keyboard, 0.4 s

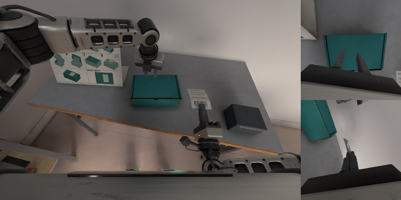R 201 374 216, 6 -9 99, 0 -100 -9, 0. L 2 367 398, 5 98 20, 97 0 -25, 36. Base. Head 0 56. Camera 519, 0 83 56, 100 0 0

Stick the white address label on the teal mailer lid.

R> a42 f1 w37 k1 q1 z2
